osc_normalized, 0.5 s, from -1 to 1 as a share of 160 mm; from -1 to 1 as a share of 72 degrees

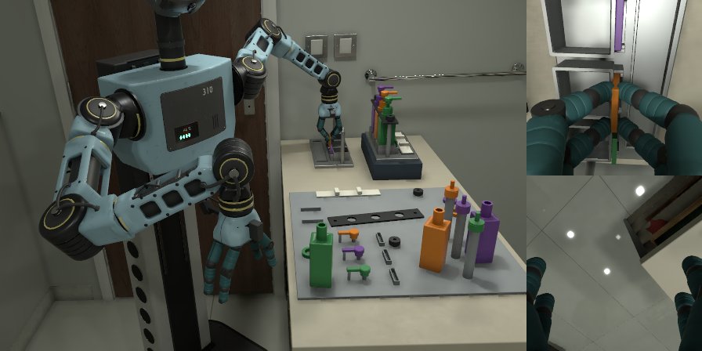R 470 -231 187, 0 0 -100, 0 100 0, 112, tips 19 -66 131, 19 66 131, -19 66 131, -19 -66 131. L 43 703 73, 2 2 -100, -75 -66 -3, 0, tips 19 9 130, 19 -7 130, -19 -8 130, -19 8 130. Base. Camera 987 -733 720, -61 67 -43, 76 65 -4

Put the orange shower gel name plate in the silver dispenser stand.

[0.000, 0.000, 0.000, 0.000, 0.000, 0.000, -1.00, 0.000, 0.000, 0.000, 0.000, 0.000, 0.000, 0.000, 0.000, 0.000, 0.000, 0.000, 0.000, -0.003, 0.001, -0.017, 0.012, 0.022, 0.000, 1.00, 0.000, 0.000, 0.000, 0.000, 0.000, 0.000, 0.000, 0.000, 0.000, 0.000, 0.000, 0.000, 0.000, 0.000, 0.000]
